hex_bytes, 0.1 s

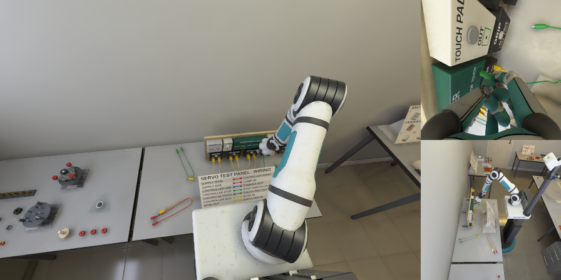R 336 893 592, -2 91 42, -55 34 -76, 19, tips 0 32 87, 9 2 144, -3 -10 124, -2 10 144, 18 6 102. Base. Camera 1875, 0 80 60, 100 0 0

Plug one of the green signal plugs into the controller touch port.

7FA7F87FF800800800DAA800800800800800800800800800800800800800800800800800800
